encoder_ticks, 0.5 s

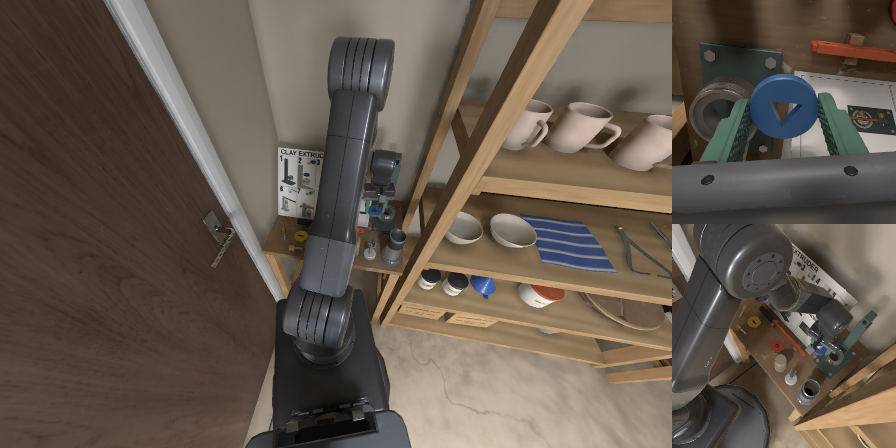R joints 23 49 89 1 41 -17, 493 -251 131, 1 0 -100, 11 99 1, 54. Torso joints 498. Camera -93 -12 794, 62 -9 -78, -14 -99 0
2307,2606,3063,2054,2520,1857,54,498

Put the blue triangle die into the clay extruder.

2369,2637,2967,2048,2587,1810,44,498
